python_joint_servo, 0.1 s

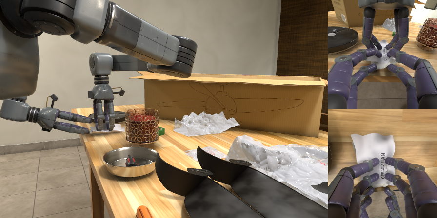R joints 69 31 -82 94 -106 95 15, 516 -24 20, -8 -9 -99, -69 -71 13, 12, tips 22 -15 176, 22 16 176, -22 15 176, -22 -18 176. L joints 11 74 -53 136 153 11 -5, 473 36 34, 62 -73 -28, -74 -66 11, 30, tips 22 25 176, 22 -24 176, -22 -23 175, -22 24 176. Torso joints 541. Camera -379 -660 296, 91 38 -18, 39 -92 0
right.servo_j([1.205, 0.545, -1.423, 1.634, -1.853, 1.666, 0.268])
right.gripper.move(0.012)
right.move_thumb(0.022, -0.015, 0.176)
right.move_index(0.022, 0.016, 0.176)
right.move_middle(-0.022, 0.015, 0.176)
right.move_ring(-0.022, -0.018, 0.176)
left.servo_j([0.196, 1.296, -0.918, 2.380, 2.670, 0.185, -0.087])
left.gripper.move(0.030)
left.move_thumb(0.022, 0.025, 0.176)
left.move_index(0.022, -0.024, 0.176)
left.move_middle(-0.022, -0.023, 0.175)
left.move_ring(-0.022, 0.024, 0.176)
torso.move(0.541)

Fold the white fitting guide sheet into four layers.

right.servo_j([1.205, 0.548, -1.428, 1.638, -1.852, 1.669, 0.245])
right.move_index(0.022, 0.016, 0.177)
right.move_middle(-0.022, 0.016, 0.176)
right.move_ring(-0.022, -0.015, 0.176)
left.servo_j([0.197, 1.295, -0.920, 2.377, 2.673, 0.184, -0.086])
left.gripper.move(0.029)
left.move_thumb(0.022, 0.024, 0.175)
left.move_middle(-0.022, -0.027, 0.176)
